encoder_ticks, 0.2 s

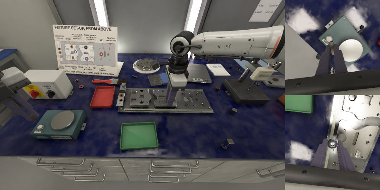R joints 104 25 -111 85 -75 77 -36, 510 -123 80, -1 0 -100, 100 2 -1, 27. L joints 116 78 -110 110 97 -93 87, 396 403 128, 0 0 -100, 83 -56 0, 9. Torso joints 375. Base. Head 0 46. Camera 151 0 485, 70 0 -72, 0 -100 0
3231,2332,788,3011,1195,2927,1644,27,3366,2933,792,3294,3148,991,3041,9,375,0,0,2048,2047,2568

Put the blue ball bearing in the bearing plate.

3214,2296,793,2943,1194,2929,1629,22,3367,2933,792,3294,3148,991,3041,7,375,0,0,2048,2046,2567
